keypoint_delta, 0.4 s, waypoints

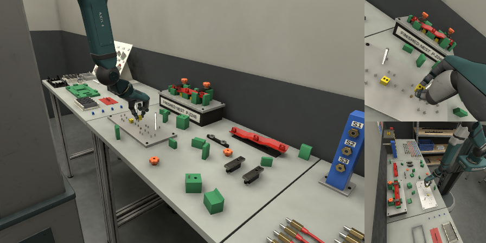R -162 381 880, -3 99 17, 83 -7 56, 2, tips 16 34 124, 17 57 126, 7 45 63. Base. Camera 445, 1 42 91, 100 -3 0

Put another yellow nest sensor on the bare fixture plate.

R500523500505500503497501498t501515495i502484494m500500500 B500500500
